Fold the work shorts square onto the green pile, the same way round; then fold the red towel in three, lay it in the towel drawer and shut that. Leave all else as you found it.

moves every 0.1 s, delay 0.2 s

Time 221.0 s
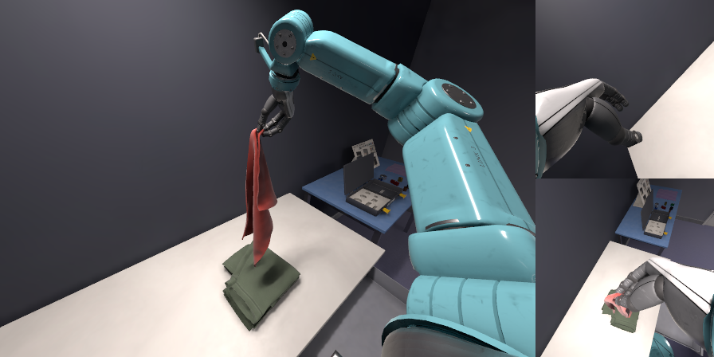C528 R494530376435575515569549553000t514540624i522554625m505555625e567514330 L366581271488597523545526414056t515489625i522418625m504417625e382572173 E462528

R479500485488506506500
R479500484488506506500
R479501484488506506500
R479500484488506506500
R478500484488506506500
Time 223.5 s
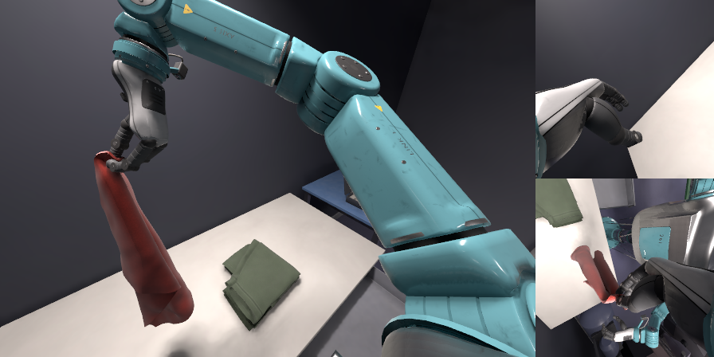C528 R439528318424565498554562443000t512540624i521553625m504555625e525505325 L366581271488597523545526414056t515489625i522418625m504417625e382572173 E462528

hold
hold
E502500
E517506
E545517
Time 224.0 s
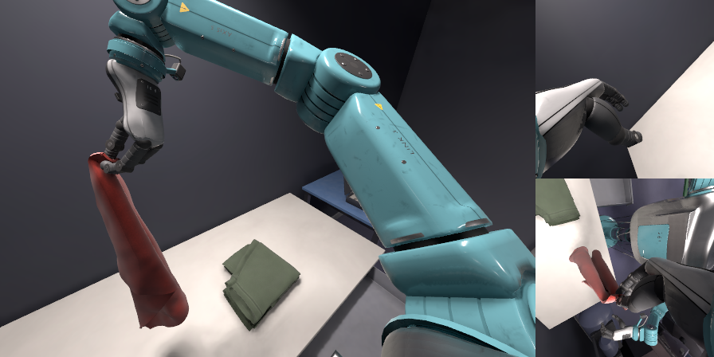C528 R439528318424565497554561442000t512540624i521553625m504555625e525505325 L366581271488597523545526414056t515489625i522418625m504417625e381572173 E462528

E578529
E604538
E614542
E603538
E575528
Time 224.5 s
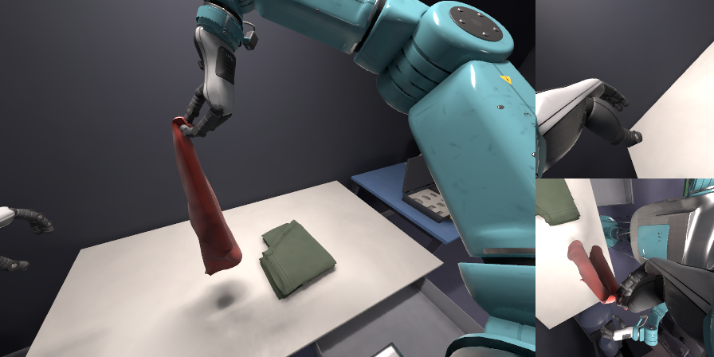C536 R479525335429565527527561426000t512540624i521553625m504555625e561502308 L394578321498597526508526404056t515489625i522418625m504417625e370568224 E485536

hold
hold
hold
hold
hold
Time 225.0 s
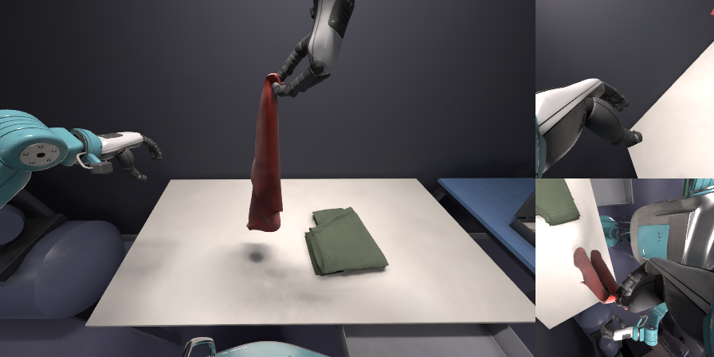C542 R507523337438565545507561421000t512540624i521553625m504555625e580500290 L421576345504597526483526405056t515489625i522418625m504417625e373566259 E500542

hold
hold
hold
hold
hold
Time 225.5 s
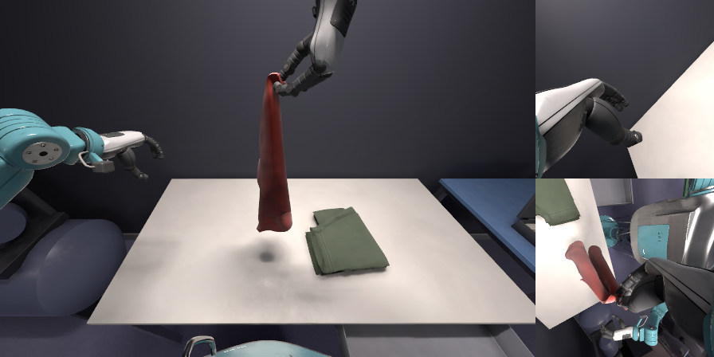C542 R507523337438565545507561421000t512540624i521553625m504555625e580500290 L421576346504597526482526405056t515489625i522418625m504417625e373566259 E500542

hold
hold
hold
hold
hold
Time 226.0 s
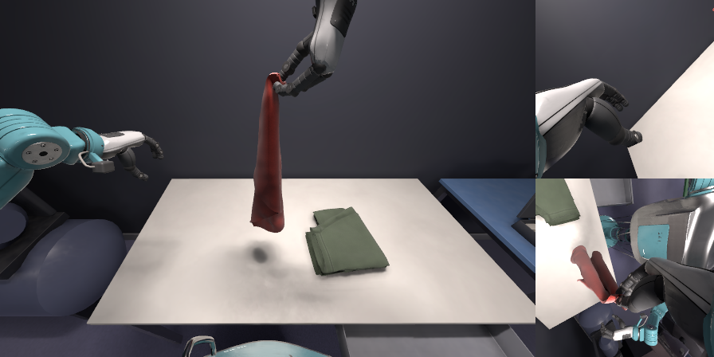C542 R507523337438565545507561421000t512540624i521553625m504555625e580500290 L421576346504597526482526405056t515489625i522418625m504417625e373566259 E500542

hold
hold
hold
hold
hold
